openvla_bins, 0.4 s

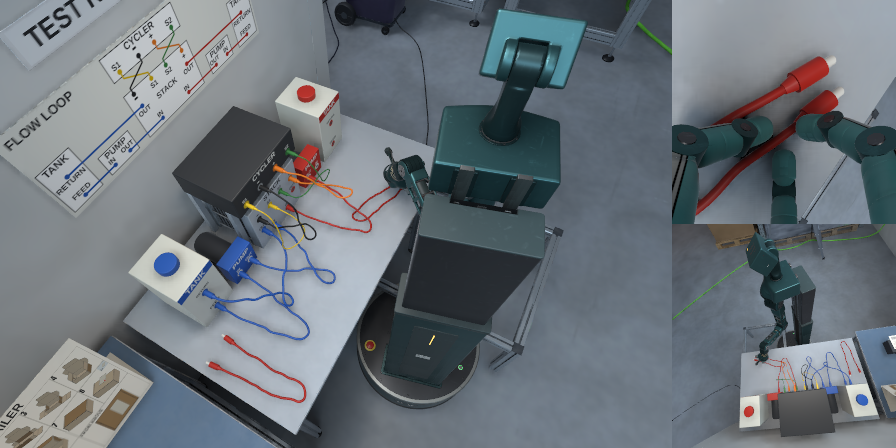R 258 -154 1479, 40 11 91, 90 10 -41, 21, tips 0 -18 151, 17 10 152, -16 9 152. Base. Camera 2055, -6 -50 -86

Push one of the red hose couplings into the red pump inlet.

126 123 129 128 128 128 109 128 115 127 133 131 128 118 133 128 128 128 128
